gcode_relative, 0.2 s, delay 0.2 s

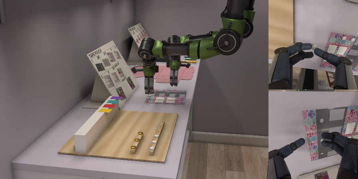R 456 -129 29, -5 20 -98, -22 95 21, 40, tips 0 -29 130, 12 28 130, -12 28 131. L 484 164 73, -1 1 -100, 29 -96 -1, 2, tips 0 11 129, 12 -11 131, -12 -6 129. Base. Camera -81 1583 562, 40 -87 -29, -91 -41 -3

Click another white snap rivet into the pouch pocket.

T1 G91 G1 X0.2 Y-0.4 Z-0.2 A0.0 B0.0 C0.0 S40.0
T2 G91 G1 X5.4 Y-10.4 Z-20.8 A-0.1 B0.1 C-0.7 S0.0
